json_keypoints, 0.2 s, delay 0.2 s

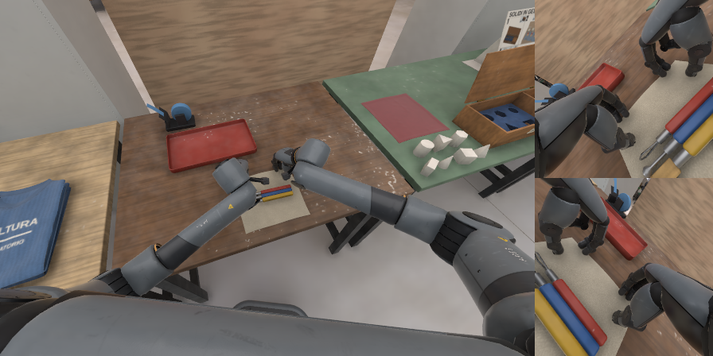R 592 -2 17, 2 1 -100, 79 61 3, 31, tips 17 23 124, 26 70 125, 6 70 124, -13 40 67. L 536 132 17, 2 1 -100, -99 -16 -2, 31, tips 17 -23 124, 26 -71 124, 6 -71 125, -13 -40 66. Base. Head 6 54. Camera 122 7 635, 58 6 -81, 10 -100 0
{"right": {"points": [589.6, -3.4, 137.4, 572.1, -17.1, 16.8, 612.2, 13.8, 18.1], "thumb": [16.9, 23.2, 123.9], "index": [25.7, 70.4, 124.5], "middle": [5.6, 70.5, 124.4], "ring": [-13.1, 40.5, 66.7]}, "left": {"points": [533.4, 130.8, 137.2, 510.7, 127.9, 16.7, 561.0, 136.1, 17.8], "thumb": [16.6, -23.2, 123.9], "index": [25.7, -70.6, 124.5], "middle": [5.6, -70.7, 124.7], "ring": [-13.1, -40.4, 66.3]}, "base": [0.0, 0.0, 0.000], "head": [0.097, 0.950]}

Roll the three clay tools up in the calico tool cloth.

{"right": {"points": [589.3, -3.9, 135.2, 573.9, -16.0, 14.7, 609.6, 11.5, 15.9], "thumb": [16.9, 27.6, 123.7], "index": [25.7, 66.9, 124.5], "middle": [5.6, 67.0, 124.4], "ring": [-13.2, 39.9, 66.1]}, "left": {"points": [532.7, 131.0, 135.9, 512.7, 128.7, 15.4, 557.6, 135.9, 16.4], "thumb": [16.8, -27.5, 123.8], "index": [25.7, -67.6, 124.5], "middle": [5.6, -66.7, 124.7], "ring": [-13.5, -40.5, 66.2]}, "base": [0.0, 0.0, 0.001]}
